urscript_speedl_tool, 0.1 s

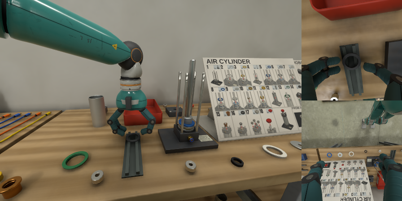R 358 -123 162, 0 100 2, -99 0 -15, 126, tips 0 -75 146, 12 74 147, -12 74 147. L -57 213 324, 0 100 0, 100 0 -5, 48, tips 0 33 130, 12 -32 130, -12 -32 131. Base. Head -9 17. Camera 239, 0 30 96, 100 0 0

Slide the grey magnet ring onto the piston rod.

speedl(in_tool([0.000, 0.000, 0.000, 0.00, 0.00, 0.00]), a=5) # right
rq_move(0) # right
set_thumb([0.000, 0.000, 0.000]) # right
set_index([0.000, 0.000, 0.000]) # right
set_middle([0.000, 0.000, 0.000]) # right
speedl(in_tool([-0.009, -0.008, -0.049, 0.00, 0.00, 0.00]), a=5) # left
rq_move(157) # left
set_thumb([0.000, 0.000, 0.000]) # left
set_index([0.000, 0.000, 0.000]) # left
set_middle([0.000, 0.000, 0.000]) # left
set_base([0.000, 0.000, 0.00])
set_head([0.00, 0.00])
